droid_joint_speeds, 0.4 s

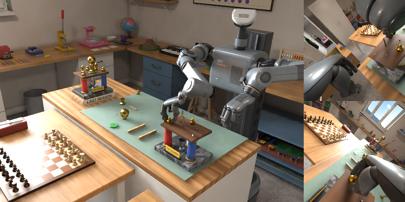R joints 99 7 -89 51 82 -110 139, 641 25 175, 0 -3 -100, 17 -99 3, 17, tips 15 28 123, 25 64 125, 6 60 124, -14 43 57. L joints 79 100 -73 119 90 -52 28, 579 313 252, 0 0 -100, -97 26 0, 35, tips 17 -21 123, 26 -72 124, 6 -72 124, -13 -40 66. Torso joints 564. Base. Camera 1521 832 799, -63 -66 -40, -73 68 2

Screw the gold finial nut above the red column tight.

[0.01, -0.01, 0.00, -0.02, 0.01, -0.02, 0.02, 0.76, -0.005, -0.025, 0.004, 0.000, 0.018, 0.003, 0.000, 0.015, 0.003, 0.000, 0.000, 0.000, 0.00, 0.02, 0.00, 0.01, 0.01, 0.01, -0.01, 0.64, 0.000, 0.000, 0.000, 0.000, 0.000, 0.000, 0.000, 0.000, 0.000, 0.000, 0.000, 0.000, 0.000, 0.000, 0.000, 0.000]
